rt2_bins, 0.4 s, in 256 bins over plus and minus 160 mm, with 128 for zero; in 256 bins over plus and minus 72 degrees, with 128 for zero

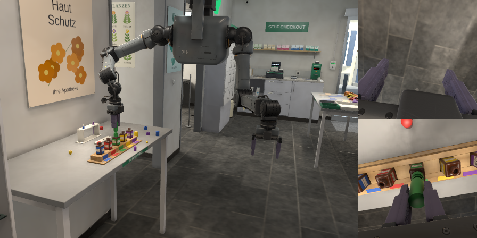R 321 -401 1034, 0 0 -100, -100 7 0, 24. L 465 420 1026, 0 0 -100, 0 -100 0, 94. Base. Camera 1745 386 1473, -93 -27 -24, -29 96 3

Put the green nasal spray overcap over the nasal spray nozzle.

0 128 128 119 128 128 128 255 128 128 128 128 128 128 0 128 128 128
